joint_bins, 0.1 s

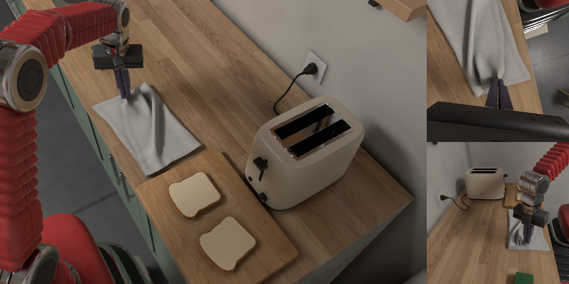R joints -44 23 94 0 62 -19, 431 395 37, 0 0 -100, -89 45 0, 3. Camera 180 -397 891, 36 48 -80, 84 -54 5

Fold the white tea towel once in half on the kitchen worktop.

128 127 128 128 129 127 0
